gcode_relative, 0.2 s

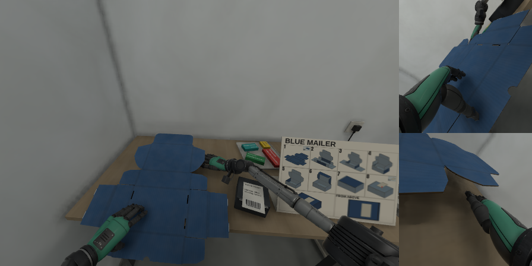R 663 -120 749, 24 22 -94, 70 64 33, 28, tips 55 104 75, 27 140 101, 4 153 102, -17 145 97, -40 123 85. L 423 193 761, 53 -12 -84, -67 55 -51, 96, tips 15 10 124, 21 -104 125, 4 -104 125, -13 -104 122, -28 -103 103. Base. Camera 166 -9 1288, 86 -9 -50, -9 -100 2

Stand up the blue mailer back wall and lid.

T1 G91 G1 X-2.4 Y32.0 Z-6.4 A0.6 B-0.7 C-0.8 S27.8
T2 G91 G1 X2.4 Y-0.7 Z-1.0 A1.6 B5.2 C0.3 S96.0
